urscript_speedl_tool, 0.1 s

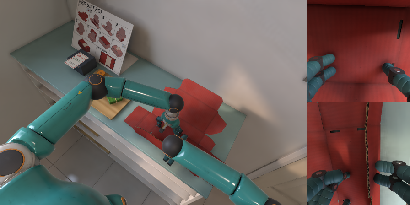R 153 767 280, 24 93 29, -57 38 -73, 45, tips 0 -32 129, 12 31 132, -12 30 134. L 119 806 388, 1 100 -1, -79 1 61, 76, tips 0 47 145, 12 -47 146, -12 -46 146. Base. Camera 1645, 5 82 56, 100 -7 0

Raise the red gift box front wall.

speedl(in_tool([0.011, 0.084, -0.059, -0.09, 0.00, -0.02]), a=5) # right
rq_move(163) # right
set_thumb([0.000, 0.000, 0.000]) # right
set_index([0.000, -0.010, -0.005]) # right
set_middle([0.000, 0.000, 0.000]) # right
speedl(in_tool([0.000, 0.000, 0.000, 0.00, 0.00, 0.00]), a=5) # left
rq_move(95) # left
set_thumb([0.000, 0.000, 0.000]) # left
set_index([0.000, 0.000, 0.000]) # left
set_middle([0.000, 0.000, 0.000]) # left
set_base([0.000, 0.000, 0.00])
